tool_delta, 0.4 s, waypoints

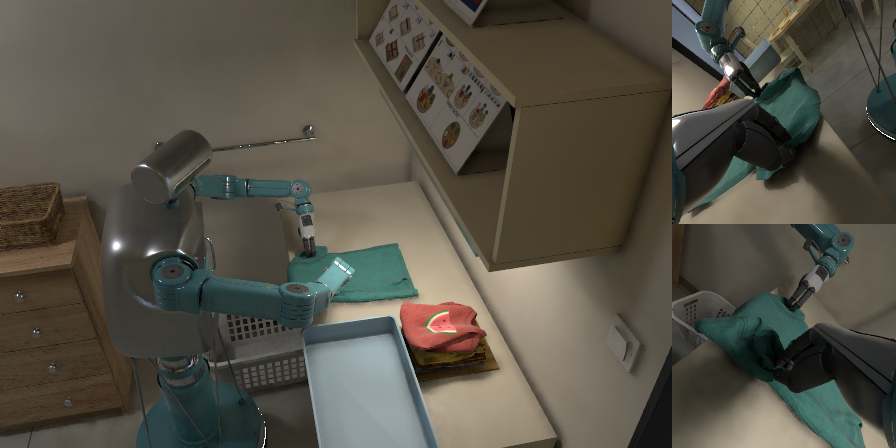R -57 1348 1433, 0 100 6, -14 -6 99, 0, tips 16 44 122, 21 57 124, 4 55 123. L -140 1364 1662, 3 99 -10, -28 11 96, 1, tips 16 -41 122, 20 -57 124, 4 -57 124. Base. Camera 1378, -2 60 80, 100 3 0

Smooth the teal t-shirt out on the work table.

R503510488496500500500t501509497i499490496m501497499 L500500501500500500499t501491496i500508497m500503499 B500500500
